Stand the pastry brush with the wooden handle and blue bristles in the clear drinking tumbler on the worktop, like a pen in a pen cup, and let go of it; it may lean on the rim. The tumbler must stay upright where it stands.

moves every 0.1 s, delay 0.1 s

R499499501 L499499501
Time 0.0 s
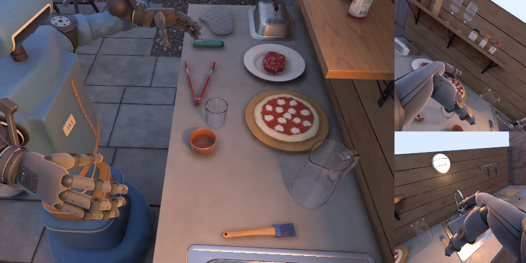C550 R459615321576555535554476420096t517487622i529606624m506607625r482607621e361638279 L489626449556534424420500441096t517513622i529394624m506393625r482393621e444654534

Rm500498500
Rm500481499r501490501
Rm500456486r504458495
Ri500499500m500444464r505437468
Rm500457457r504447448
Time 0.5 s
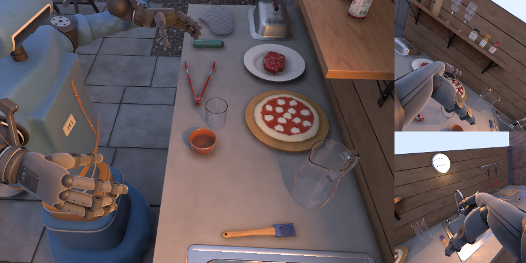C550 R459615321576555535555476420086t517487622i529606624m506574618r485579621e361638279 L489626449556534424420500441096t517513622i529394624m506393625r482393621e444654534

Rm500481468r501475453
Rm500495486
Rm500498494
Rm500500495r500500497
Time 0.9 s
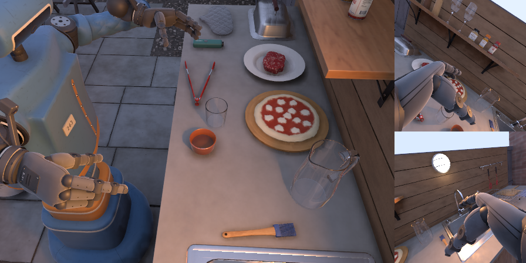C550 R459615321576555535555476420070t517487622i529605624m506544579r487540568e361638279 L489626450556534424420500441096t517513622i529394624m506393625r482393621e444654534

L498498501
R499502500e498500501 Le502501499
R499505500e496502502 Le504503498
R499508501e496504502 L499498500e506504496
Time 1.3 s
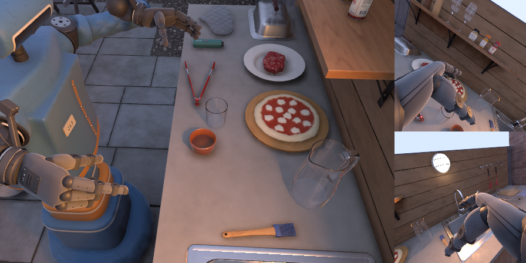C550 R459616321576555535555476420071t517487622i529605624m506544575r487540567e360638279 L489626450556534424420500441096t517513622i529394624m506393625r482393621e444654534

R499510501e496506502 Le508504496
R499513501e495509503 Le509505496
R499515500e495511503 Le510506495
R499516501e494512504 L498497501e511506494
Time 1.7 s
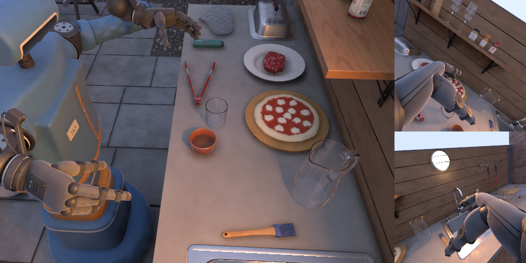C550 R460623321576555535555476420071t517487622i529605624m506544575r487540566e357641280 L489626449556534424420500441096t517513622i529394624m506393625r482393621e448657532

R498518501e494513504 Le511506493
R499520501e493513505 Le511506494
R499519500e493514505 Le511505494
R498520500e495516505 Le511506493
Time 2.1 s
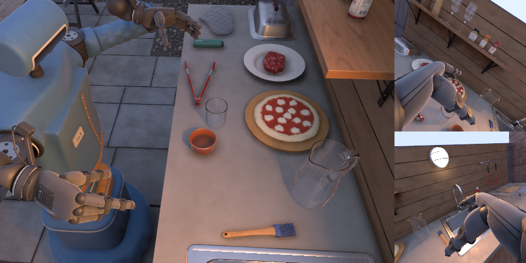C550 R460632321576555535554476420071t517487622i529605624m506544575r487540566e353647283 L489626450556534424420500441096t517513622i529394624m506393625r482393621e453659529

R498518501e495515505 Le510506493
R498518501e496514505 Le510506494
R498516501e497515505 L499499501e509506494
R498515500e498515505 Le509506494
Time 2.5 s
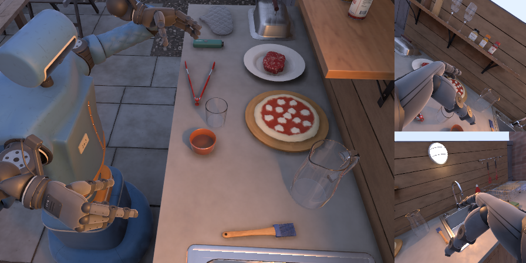C550 R460640321576555535554476420071t517487622i529605624m506544575r487540566e350652285 L489625450556534424420500441096t517513622i529394624m506393625r482393621e456660526

R499512501e499515504 L499499500e509505494
R498509500e498509505 Le507504495
R498507500e496504505 L499499501e505504497
R497503500e496501505 L498499501e503503499
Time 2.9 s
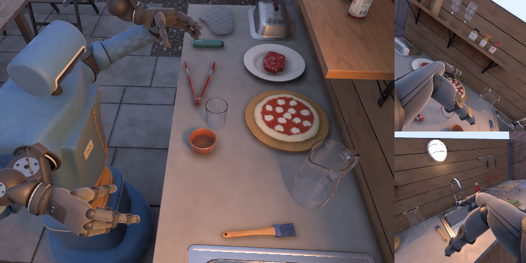C550 R460645321576555535554476420071t517487622i529605624m506544575r487540566e349659287 L489625449556534424420500441096t517513622i529394624m506393625r482393621e460662524

Re498499503
hold
hold
hold
